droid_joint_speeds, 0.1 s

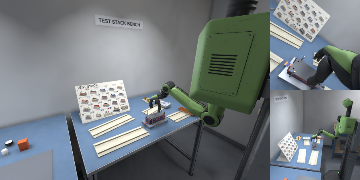R joints 0 9 117 -82 14, 467 -214 123, -2 -1 -100, 98 -19 -2, 69, tips 15 5 124, 24 88 126, 6 88 126, -10 40 66. Torso joints 829. Base. Camera -35 477 559, 68 -65 -32, -69 -73 1

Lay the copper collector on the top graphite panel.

[0.04, 0.00, -0.07, 0.01, -0.01, 0.28, 0.000, 0.000, 0.000, 0.000, 0.000, 0.000, 0.000, 0.000, 0.000, 0.000, 0.000, 0.000, 0.000, 0.038, 0.000, -0.06]
